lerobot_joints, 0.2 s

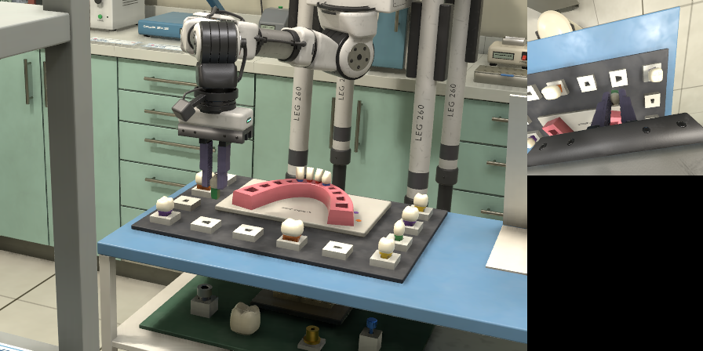R joints 30 100 -86 67 -83 97 30, 869 47 91, 1 0 -100, 14 -99 0, 16. Torso joints 580. Camera 2031 738 554, -84 -44 -32, -47 88 3
{"j1.pos": 29.8, "j2.pos": 99.8, "j3.pos": -86.0, "j4.pos": 67.0, "j5.pos": -82.6, "j6.pos": 96.9, "j7.pos": 29.9, "grip.pos": 14, "t1.pos": 579.6}

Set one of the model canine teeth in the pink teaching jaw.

{"j1.pos": 32.1, "j2.pos": 101.8, "j3.pos": -83.0, "j4.pos": 76.7, "j5.pos": -79.5, "j6.pos": 99.0, "j7.pos": 28.8, "grip.pos": 9, "t1.pos": 579.5}
